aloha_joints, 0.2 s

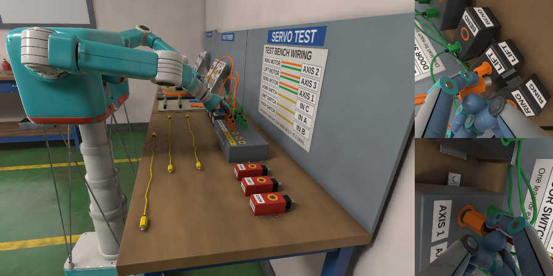R joints 85 8 -92 71 35 -54 131, 570 108 929, 70 27 -66, 69 -50 53, 0, tips 0 25 78, 12 0 124, 0 13 124, 15 0 92. L joints 67 95 -88 117 92 -17 38, 472 353 982, 56 -44 -71, -82 -19 -53, 0, tips 0 -26 78, 17 0 126, 0 -19 126, 14 0 92. Torso joints 487. Base. Camera 426 -950 1256, 5 92 -39, 100 -5 0
[1.166, 1.654, -1.543, 2.048, 1.610, -0.299, 0.655, 0.00, 0.000, -0.026, 0.078, 0.017, 0.000, 0.126, 0.000, -0.019, 0.126, 0.014, 0.000, 0.092, 1.486, 0.141, -1.609, 1.245, 0.611, -0.949, 2.285, 0.00, 0.000, 0.025, 0.078, 0.012, 0.000, 0.124, 0.000, 0.013, 0.124, 0.015, 0.000, 0.092, 0.487, 0.000, 0.000, 0.000]

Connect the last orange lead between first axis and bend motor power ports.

[1.169, 1.654, -1.541, 2.048, 1.616, -0.303, 0.652, 0.00, 0.000, -0.023, 0.085, 0.003, 0.000, 0.120, 0.000, -0.005, 0.120, 0.018, 0.000, 0.084, 1.495, 0.137, -1.633, 1.238, 0.622, -0.936, 2.300, 0.00, 0.000, 0.023, 0.084, 0.002, 0.000, 0.119, 0.000, 0.002, 0.120, 0.020, 0.000, 0.081, 0.485, 0.000, 0.000, 0.000]
